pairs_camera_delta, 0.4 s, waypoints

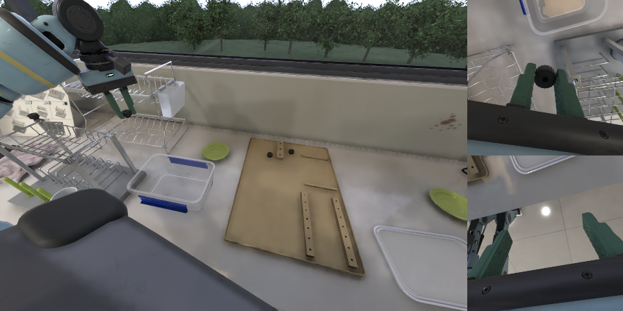R 456 196 152, -1 73 68, 97 18 -18, 90. L -322 -131 466, 0 73 68, -64 52 -56, 25. Base. Head 26 43. Camera 1354, 0 -73 -68

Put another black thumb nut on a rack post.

R: position x=+0 y=+0 z=+0 rotation rx=+0.0 ry=+0.1 rz=+0.0 | L: position x=+0 y=+0 z=+0 rotation rx=+0.1 ry=+0.0 rz=+0.0 grip=-25 | base forward=-11 left=+58 turn_left=+12.2
